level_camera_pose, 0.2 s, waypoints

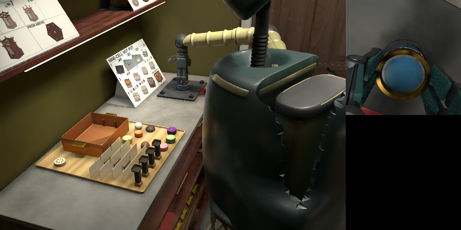R 36 759 1852, -1 100 0, 23 0 97, 66. Base. Camera 828, -1 47 88, 100 3 0
R509690713499600500523500597066 B500500500

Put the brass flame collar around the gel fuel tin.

R509690713499600500523500597080
